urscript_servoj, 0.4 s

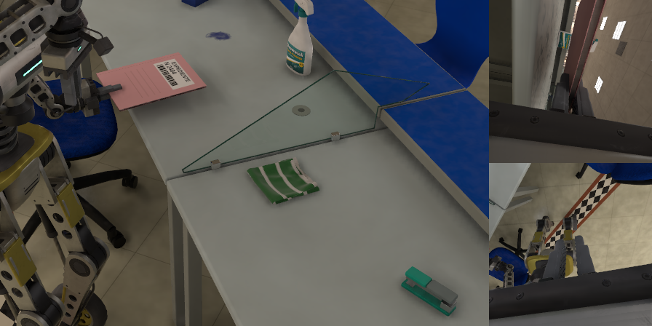R joints 141 40 -96 99 -46 109 -124, 330 -160 551, 0 0 -100, 16 -99 -1, 15. L joints -63 7 19 78 -131 -66 92, -8 525 56, 66 75 4, -2 -3 100, 7. Torso joints 452. Camera 1048 -1122 1346, -27 72 -63, 92 38 4
servoj([2.4532, 0.6940, -1.6697, 1.7256, -0.8002, 1.9067, -2.1632]) # right
rq_move(220) # right
servoj([-1.0941, 0.1271, 0.3370, 1.3545, -2.2878, -1.1511, 1.5990]) # left
rq_move(239) # left
set_torso([0.452])

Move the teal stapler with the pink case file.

servoj([-1.0583, 0.0254, 0.5032, 1.4420, -2.4631, -1.0150, 1.6653]) # left
rq_move(255) # left
